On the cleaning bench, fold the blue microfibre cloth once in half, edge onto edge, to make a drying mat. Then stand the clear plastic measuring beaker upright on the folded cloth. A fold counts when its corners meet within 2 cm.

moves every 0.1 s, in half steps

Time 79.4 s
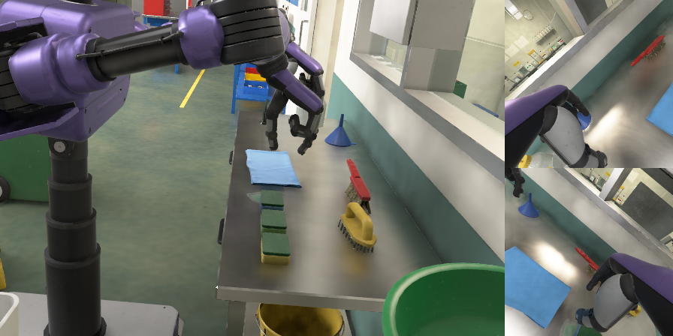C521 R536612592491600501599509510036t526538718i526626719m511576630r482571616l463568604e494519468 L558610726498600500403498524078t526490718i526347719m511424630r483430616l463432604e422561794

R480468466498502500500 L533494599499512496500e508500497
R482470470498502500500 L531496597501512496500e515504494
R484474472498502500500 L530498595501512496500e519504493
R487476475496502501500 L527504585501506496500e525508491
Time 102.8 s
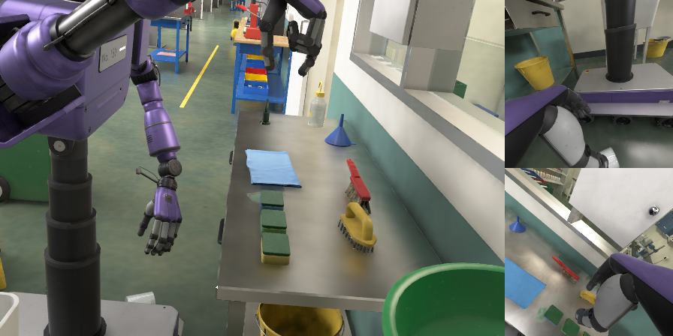C521 R526550564493600500599507507036t526538718i526626719m511576630r482571616l463568604e471494443 L408774709463591483456499590128t526495717i537341719m507340719r478340713l452339689e380605792

R498532500e546586510 L494532499e481548492
R498542500e546592510 L496540501e483556492
R498550502e546596512 L496548501e484564488
R498548502e542590513 L496548501e487564490
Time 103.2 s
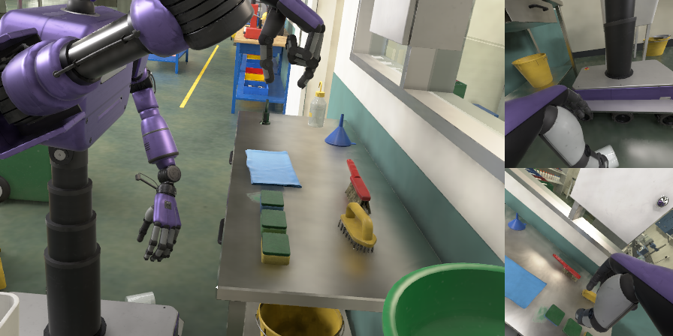C521 R527559564493600501600507507036t526538718i526626719m511576630r482571616l463568604e478510444 L407782709463591483456499590128t527495717i537341719m507340719r478340713l452339689e375615791

R498546500e536582512 L498544498e491560491
R496540501498500502500e532576512 L498542502e493554493
R496536501e530572512 L498538502e495550495
R498538500e528572511 L498538500e495552495
